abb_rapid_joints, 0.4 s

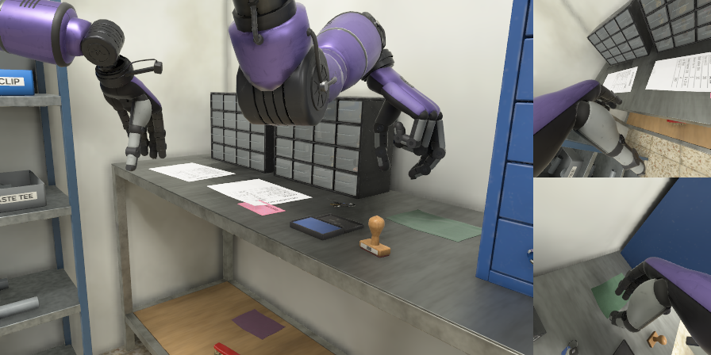R joints 26 11 17 83 -30 -107 81, 692 -726 1018, 5 10 -99, -35 -93 -11, 48, tips 27 43 218, 42 117 219, 11 118 219, -18 70 115, -38 68 104. L joints 62 13 -92 87 25 -74 86, 764 -28 1005, 0 0 -100, -100 0 0, 168, tips 26 19 216, 37 -182 218, 7 -183 219, -22 -184 213, -49 -181 180. Torso joints 797. Camera -349 -502 1207, 97 11 -22, 11 -99 1
T_ROB_R: MoveAbsJ [26.3,10.6,17.2,82.6,-30.4,-107.1,80.9], vmax, fine, tool0;
T_ROB_R: g_MoveTo 47.9;
T_ROB_R: Set_thumb [26.7,43.3,217.5];
T_ROB_R: Set_index [41.6,117.1,219.4];
T_ROB_R: Set_middle [10.8,117.7,219.1];
T_ROB_R: Set_ring [-17.6,70.3,114.9];
T_ROB_R: Set_little [-37.6,67.9,104.4];
T_ROB_L: MoveAbsJ [62.5,13.0,-92.4,86.8,25.0,-74.2,85.6], vmax, fine, tool0;
T_ROB_L: g_MoveTo 168.0;
T_ROB_L: Set_thumb [26.4,18.6,216.2];
T_ROB_L: Set_index [36.8,-182.5,218.3];
T_ROB_L: Set_middle [7.0,-183.1,219.2];
T_ROB_L: Set_ring [-21.9,-183.9,212.8];
T_ROB_L: Set_little [-49.0,-180.8,180.0];
Set_torso [796.8];

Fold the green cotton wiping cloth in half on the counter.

T_ROB_R: MoveAbsJ [33.0,10.8,21.8,67.7,-34.2,-105.9,95.4], vmax, fine, tool0;
T_ROB_R: g_MoveTo 44.2;
T_ROB_R: Set_thumb [26.7,46.1,217.5];
T_ROB_R: Set_index [41.3,115.7,219.2];
T_ROB_R: Set_middle [10.8,116.1,218.8];
T_ROB_R: Set_ring [-17.6,70.4,113.8];
T_ROB_R: Set_little [-37.2,68.4,103.1];
T_ROB_L: MoveAbsJ [62.5,12.9,-92.4,86.7,25.2,-74.2,85.4], vmax, fine, tool0;
